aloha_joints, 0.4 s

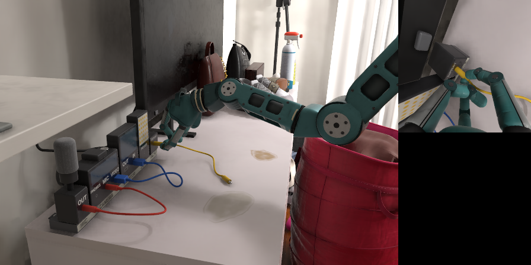R joints 52 26 76 34 -33 145, 507 -458 49, 47 -32 -83, -69 46 -56, 17, tips 0 29 106, 9 5 148, -9 5 148. Torso joints 617. Base. Camera 688 456 405, -28 -90 -33, -96 30 0
[0.913, 0.456, 1.319, 0.591, -0.574, 2.532, 0.12, 0.000, 0.029, 0.106, 0.009, 0.005, 0.148, -0.009, 0.005, 0.148, 0.617, 0.000, 0.000, 0.000]

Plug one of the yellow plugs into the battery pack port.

[0.919, 0.429, 1.365, 0.591, -0.585, 2.536, 0.01, 0.000, 0.029, 0.105, -0.002, -0.001, 0.141, 0.003, -0.002, 0.141, 0.617, 0.000, 0.000, 0.000]
